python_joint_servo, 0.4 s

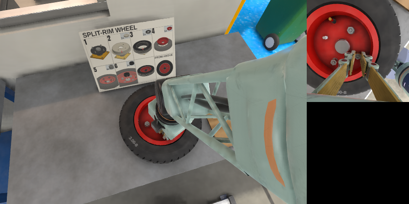R joints 18 23 127 0 31 65, 572 -179 896, 0 0 -100, -99 -11 0, 18. Torso joints 6. Base. Camera 450 -39 1575, 35 -23 -91, -52 -85 1
arm.servo_j([0.322, 0.398, 2.208, 0.007, 0.537, 1.134])
arm.gripper.move(0.018)
torso.move(0.006)
base.move(0.000, 0.000, 0.000)

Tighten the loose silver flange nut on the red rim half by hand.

arm.servo_j([0.320, 0.397, 2.211, -0.003, 0.534, 1.803])
arm.gripper.move(0.010)
